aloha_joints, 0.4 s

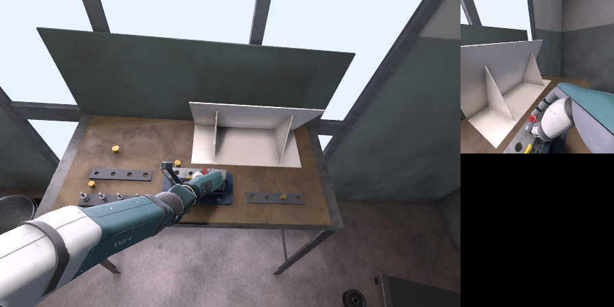R joints 34 34 106 -16 61, 637 -348 979, 72 15 -68, 20 -98 0, 7, tips 15 31 124, 16 60 126, 7 45 64. Torso joints 610. Base. Camera 230 -362 1638, 59 -8 -80, -1 -100 9
[0.598, 0.588, 1.842, -0.280, 1.063, 0.07, 0.015, 0.031, 0.124, 0.016, 0.060, 0.126, 0.007, 0.045, 0.064, 0.610, 0.000, 0.000, 0.000]

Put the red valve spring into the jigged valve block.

[0.576, 0.473, 1.924, -0.248, 1.053, 0.16, 0.015, 0.026, 0.124, 0.015, 0.067, 0.126, 0.006, 0.045, 0.070, 0.610, 0.000, 0.000, 0.000]
